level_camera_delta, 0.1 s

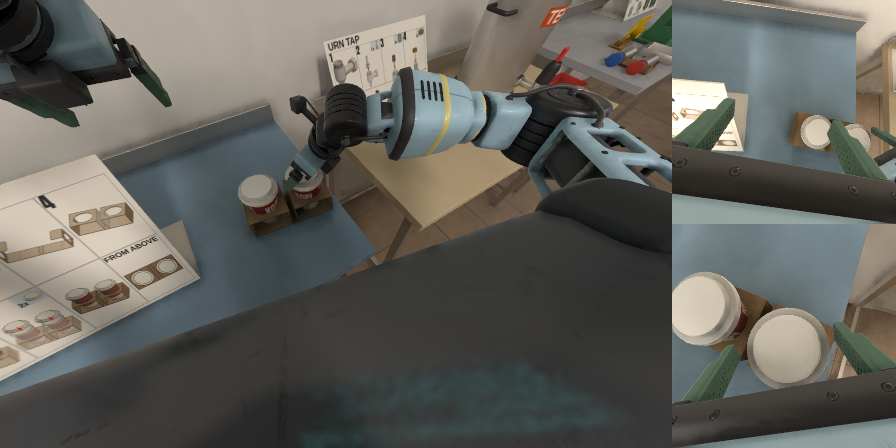R -81 395 388, -46 85 27, 50 0 87, 104. L -293 174 289, -23 84 49, 91 1 41, 104. Base. Head -19 59. Camera 523, 0 86 52, 100 0 0

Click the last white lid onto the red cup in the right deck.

R501501499500500500502 L500500500 B500500500 E500500
